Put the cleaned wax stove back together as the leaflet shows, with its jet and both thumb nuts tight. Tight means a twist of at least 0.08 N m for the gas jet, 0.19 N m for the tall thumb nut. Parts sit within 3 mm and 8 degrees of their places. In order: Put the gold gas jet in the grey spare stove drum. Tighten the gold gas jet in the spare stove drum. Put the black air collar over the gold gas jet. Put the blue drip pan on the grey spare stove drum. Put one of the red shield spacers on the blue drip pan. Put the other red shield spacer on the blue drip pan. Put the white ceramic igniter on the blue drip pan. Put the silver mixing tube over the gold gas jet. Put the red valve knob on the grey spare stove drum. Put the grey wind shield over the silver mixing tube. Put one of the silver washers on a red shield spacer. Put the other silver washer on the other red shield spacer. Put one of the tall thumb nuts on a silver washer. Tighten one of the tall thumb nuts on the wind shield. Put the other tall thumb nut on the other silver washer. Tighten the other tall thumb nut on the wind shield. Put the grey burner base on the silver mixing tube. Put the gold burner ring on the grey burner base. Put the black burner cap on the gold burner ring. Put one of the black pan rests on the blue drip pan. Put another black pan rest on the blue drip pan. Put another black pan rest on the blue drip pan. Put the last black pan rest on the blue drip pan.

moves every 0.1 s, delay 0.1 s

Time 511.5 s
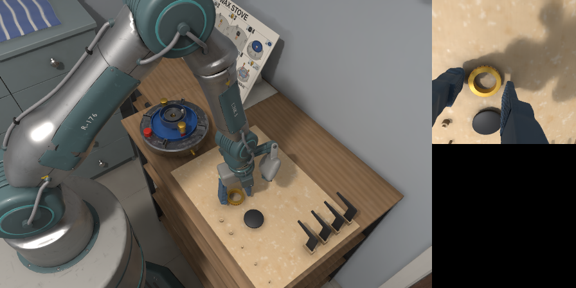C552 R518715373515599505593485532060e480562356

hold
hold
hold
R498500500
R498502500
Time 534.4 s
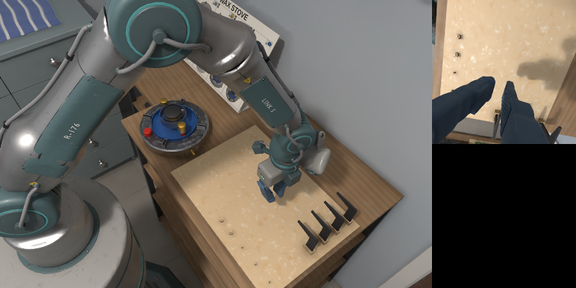C552 R539693354501600501584498554016e479555339

R530501464499497501500
R530502465499498500500
R528503468499498500500
R525506473
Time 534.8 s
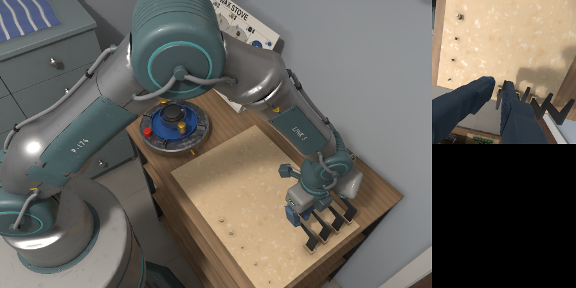C552 R552694339500600500582500558016e486561331

R520509477
R513514484
R506517492
R501518498
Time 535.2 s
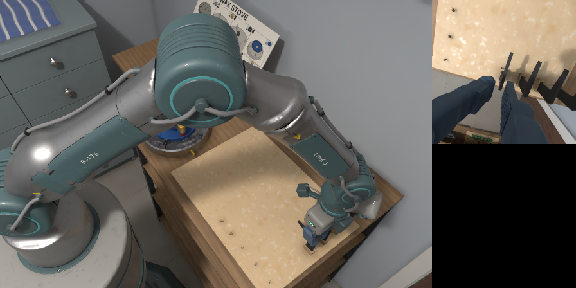C552 R559701332499600500582500558016e492568328

R499517499
R499513500
R499508500
hold
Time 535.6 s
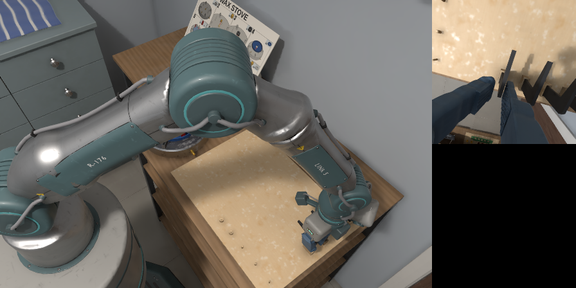C552 R559707332500600500582500558016e495572328

hold
hold
hold
R498499501
hold
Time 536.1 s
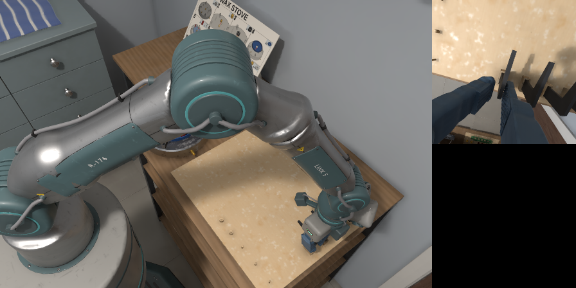C552 R559707332500600500582500558016e495572328

R498498501
R498498501
hold
hold
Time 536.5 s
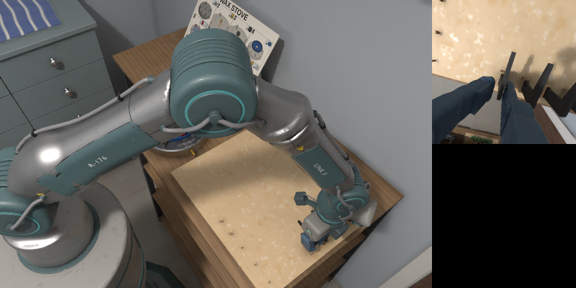C552 R559707332500600500582500558016e495572328

R497499499
R496499498500500500493
R496498498
hold
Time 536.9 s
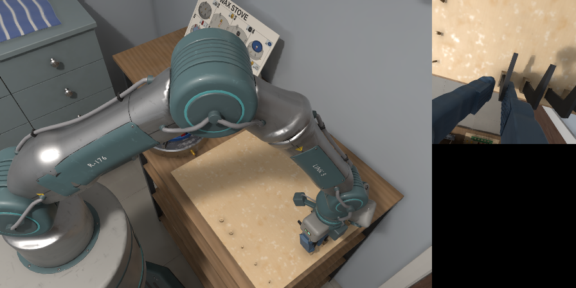C552 R558707332500600500582500558013e495571328

hold
R499499500500500500493
hold
hold
